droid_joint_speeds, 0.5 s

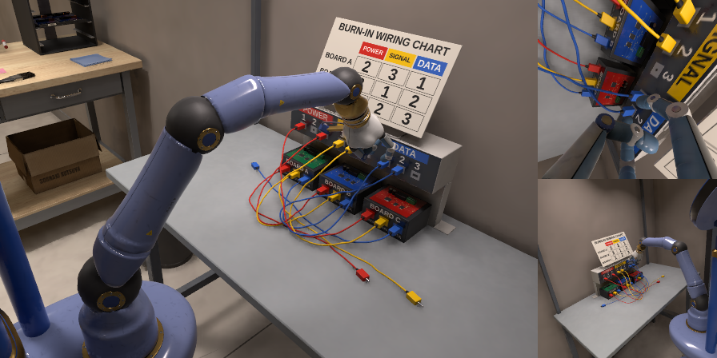R joints 24 26 18 70 -5 51 -2, 690 -121 1062, 56 -4 -83, 82 -10 56, 34, tips 0 29 102, 20 12 146, -20 11 147. Torso joints 415. Base. Camera -133 -618 1569, 59 61 -53, 73 -68 3

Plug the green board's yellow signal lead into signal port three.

[-0.23, -0.25, -0.30, 0.29, -0.30, 0.02, 0.84, 0.76, 0.000, 0.000, 0.000, 0.000, 0.000, 0.000, 0.000, 0.000, 0.000, 0.000, 0.000, 0.000, 0.000]
